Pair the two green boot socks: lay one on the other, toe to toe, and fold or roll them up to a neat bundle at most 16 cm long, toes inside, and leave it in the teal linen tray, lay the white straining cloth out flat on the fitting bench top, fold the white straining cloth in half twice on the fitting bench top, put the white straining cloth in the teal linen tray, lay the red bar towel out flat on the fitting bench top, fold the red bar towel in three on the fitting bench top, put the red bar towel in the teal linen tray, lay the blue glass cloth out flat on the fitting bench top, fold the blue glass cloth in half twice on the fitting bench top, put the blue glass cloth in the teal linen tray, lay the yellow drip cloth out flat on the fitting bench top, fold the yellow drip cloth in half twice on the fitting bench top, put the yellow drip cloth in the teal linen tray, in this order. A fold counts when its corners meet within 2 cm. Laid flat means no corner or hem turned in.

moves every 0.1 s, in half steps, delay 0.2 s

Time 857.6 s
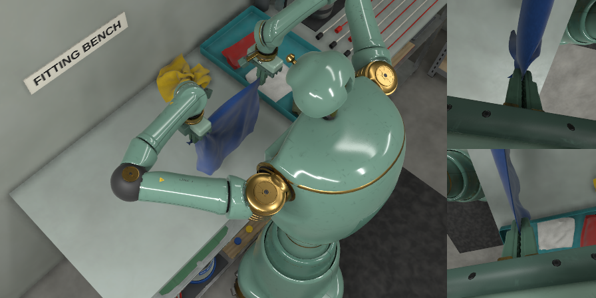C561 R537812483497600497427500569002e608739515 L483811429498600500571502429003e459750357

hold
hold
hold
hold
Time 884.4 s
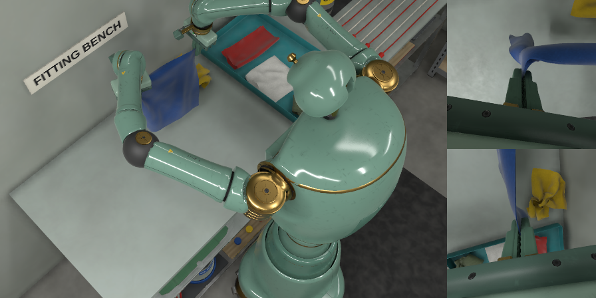C561 R483811515485599508428483567002e571750502 L433811464487599510590507543003e464749380

R519516418
hold
hold
hold
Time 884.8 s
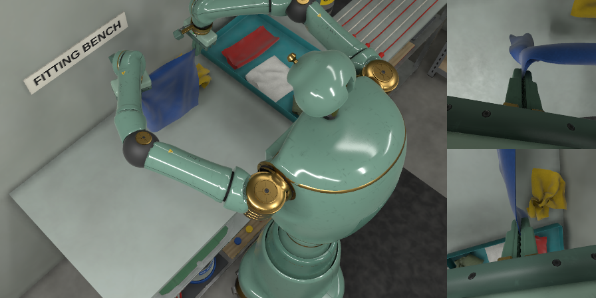C561 R483811515485599508428483567002e571750502 L433811464487599510590507542003e464749380

hold
hold
hold
hold
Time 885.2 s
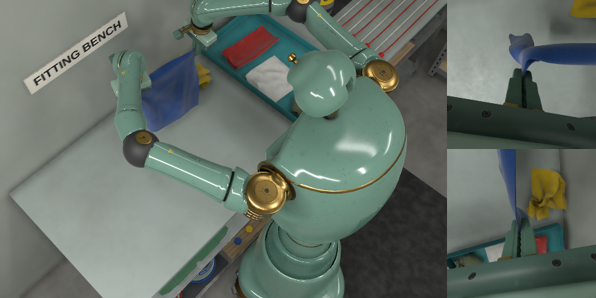C561 R483811515485599508428483567002e571750502 L433811464487599510590507543003e464749380

hold
hold
hold
hold
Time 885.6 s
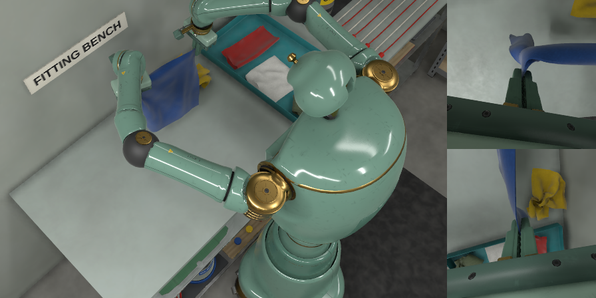C561 R483811515485599508428483567002e571750502 L433811464487599510590507543003e464749380

hold
hold
R521522419 L576520501
R527530420499476496500 L580528500
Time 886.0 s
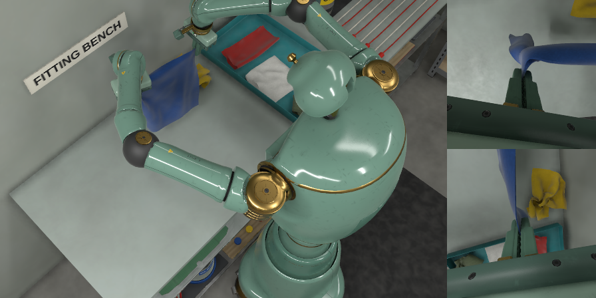C561 R483811515485599508428483567002e571750502 L433811464487599510590507543003e464749380

R534536422 L583536497496520498500e518536564
R537538427499478496500 L585538496496518498500
R542542426500478497500 L587542492
R544546429500480497500 L587548489496518498500
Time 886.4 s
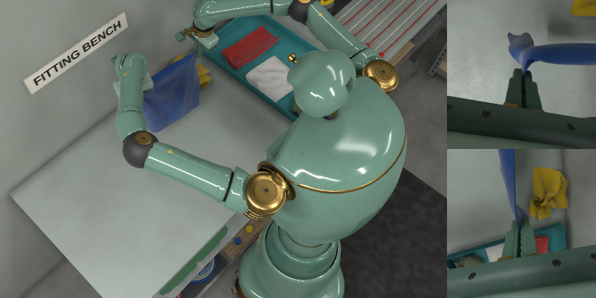C561 R485814514485598508428483568002e573751504 L435814464487599510590507543003e464749380

R543544435499482496500e476540488 L583546487496516498500
R546542438498484497500 L585544486496516498500
R547538440 L584542485496514498500
R549538443498484497500 L580538483
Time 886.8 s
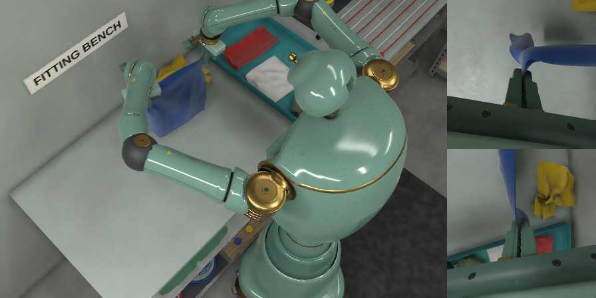C561 R490821513484598509429482568002e578752507 L440821462487599510590508543003e463751378

R550538447498486497500 L580536483498512497500
R550536447498488497500 L578534484
R550536450499490498500 L577534482497510500500
R550536453 L571534481
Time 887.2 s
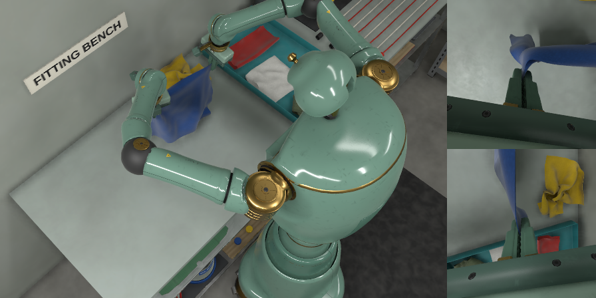C561 R497828511483598509429482568002e584754511 L447828460487599510590508543003e462754377

R548536454 L568534481e512534546
R546538455498492497500 L566536481
R543538458 L560534480
R543536460499494498500 L558534477499510498500
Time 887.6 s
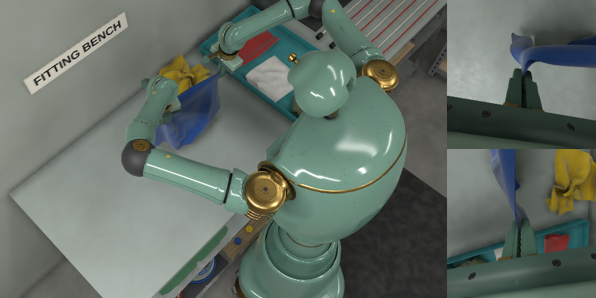C561 R505835509483598509428481567002e589756513 L455835458486599510590508543003e462755377

R544534462 L555534476499510498500
R544532462 L552534476497510500500
R541532464499496498500 L551532474
R539532468 L551532474497508500500
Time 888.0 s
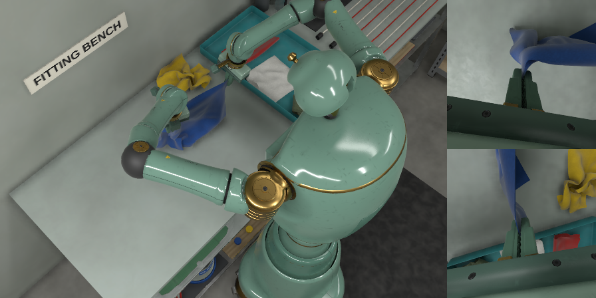C561 R512842505483598509429482568002e593760515 L461842455487599510591508541003e461758377

R537534470 L547532472
R536532471502498499500 L543532470498508501500
R534530472 L540530473
R530526473 L538526477
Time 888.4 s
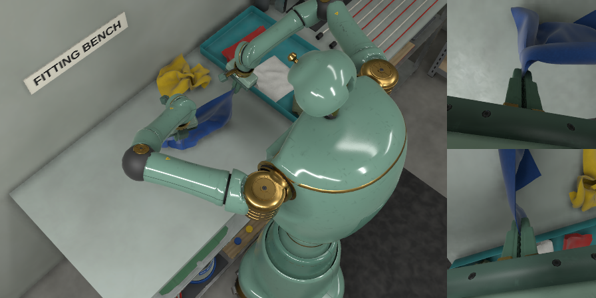C561 R518849501484598509428482567002e596763516 L467848451487599510592509538003e461761376

R523520478 L528518481497504500500
R518514481 L521514484
hold
hold
